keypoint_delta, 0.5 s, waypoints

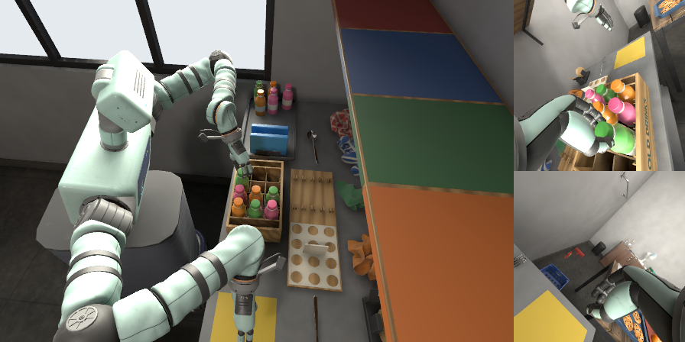R -16 703 124, -1 99 -13, -8 -13 -99, 11, tips 13 27 105, 18 51 105, 3 52 105. L -45 717 580, 1 100 0, -65 0 76, 21, tips 12 -21 104, 17 -55 105, 3 -55 106. Base. Camera 1645, 1 77 63, 100 -1 0

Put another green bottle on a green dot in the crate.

R500500500500499496500501505t500500500i500500499 L500519499510500489492500512t501481494i500511497m501508497 B500500500
